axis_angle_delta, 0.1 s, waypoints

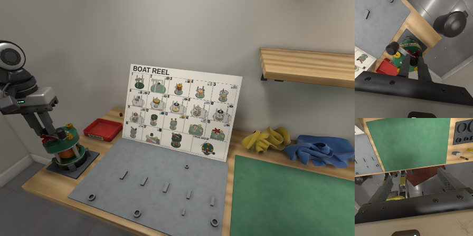R 369 -330 363, 0 0 -100, 0 -100 0, 110. L 410 472 167, 0 0 -100, -38 93 0, 19. Base. Head 13 36. Camera 125 20 482, 79 18 -58, 23 -97 0

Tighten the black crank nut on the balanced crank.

right position: 0.0 0.0 0.0
left position: 0.0 -0.1 -0.1; rotation: 0.12 0.09 0.99 0.2; gripper: 0.0
base: 0.0 0.0 0.0
head: -0.2 -0.3
